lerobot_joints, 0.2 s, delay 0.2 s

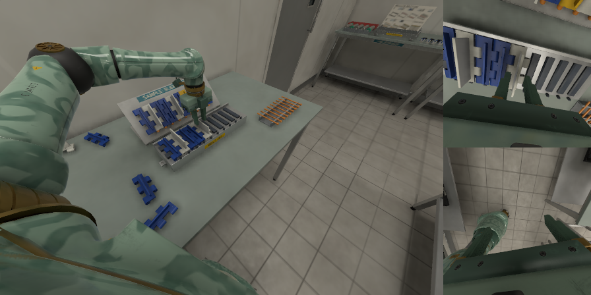R joints 124 85 -94 109 154 -140 80, 383 -457 1100, 0 0 -100, 0 -100 0, 110. L joints 109 50 -109 85 126 -94 -48, 550 327 959, 1 -1 -100, 94 -33 1, 28. Torso joints 306. Base. Head 26 49. Camera 150 34 1339, 59 29 -75, 44 -90 0
{"right_j1.pos": 124.5, "right_j2.pos": 84.7, "right_j3.pos": -94.4, "right_j4.pos": 109.0, "right_j5.pos": 153.8, "right_j6.pos": -140.4, "right_j7.pos": 80.2, "right_grip.pos": 100, "left_j1.pos": 108.9, "left_j2.pos": 49.7, "left_j3.pos": -109.1, "left_j4.pos": 85.2, "left_j5.pos": 125.9, "left_j6.pos": -94.1, "left_j7.pos": -47.7, "left_grip.pos": 25, "t1.pos": 305.7, "forward.pos": 0.0, "left.pos": 0.0, "turn_left.pos": 0.0, "pan.pos": 25.9, "tilt.pos": 48.6}

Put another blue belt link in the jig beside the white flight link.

{"right_j1.pos": 124.4, "right_j2.pos": 84.7, "right_j3.pos": -94.4, "right_j4.pos": 109.0, "right_j5.pos": 153.7, "right_j6.pos": -140.3, "right_j7.pos": 80.1, "right_grip.pos": 100, "left_j1.pos": 117.3, "left_j2.pos": 59.8, "left_j3.pos": -111.7, "left_j4.pos": 89.5, "left_j5.pos": 130.9, "left_j6.pos": -101.7, "left_j7.pos": -47.2, "left_grip.pos": 25, "t1.pos": 305.9, "forward.pos": 0.1, "left.pos": 0.2, "turn_left.pos": 0.0, "pan.pos": 25.8, "tilt.pos": 48.6}
